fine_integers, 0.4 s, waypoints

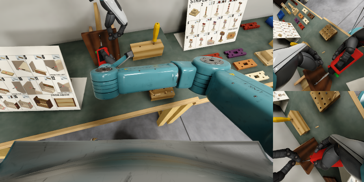R 477 114 1009, 93 37 -1, 6 -20 -98, 29, tips 4 21 123, 22 58 123, 3 72 125. L 531 102 1050, -11 46 -88, -21 86 47, 0, tips 14 -57 116, 21 -45 120, 4 -51 122. Base. Head 0 62. Camera 124 -1 1366, 47 0 -88, 0 -100 0
47689,11365,100894,-14927,8015,-10807,2909,372,2103,12268,2212,5833,12320,310,7191,12490,53101,10239,105004,3572,-29736,-7444,0,1405,-5693,11636,2091,-4468,11970,393,-5092,12167,0,0,0,3,10837

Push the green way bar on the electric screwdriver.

48401,11614,100705,-15219,8073,-10767,1350,1982,6886,10256,1992,4136,11445,472,5564,11913,53112,10271,105033,3567,-29736,-7435,996,1542,-3421,12438,2202,-5941,12505,370,-5909,12525,-37,-7,0,12,10828
